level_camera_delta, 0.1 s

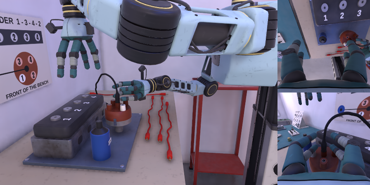R -78 199 695, -79 0 -61, -61 0 79, 33, tips 19 -25 131, 19 25 131, -19 25 131, -19 -25 131. L -167 81 540, 0 100 0, 26 0 96, 112, tips 19 66 131, 19 -66 131, -19 -66 131, -19 66 131. Base. Camera 366, -1 28 96, 100 2 0

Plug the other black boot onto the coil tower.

R519491517500500500499t500500500i500500500m500500500r500500500 L500500500500500500500 B500500500
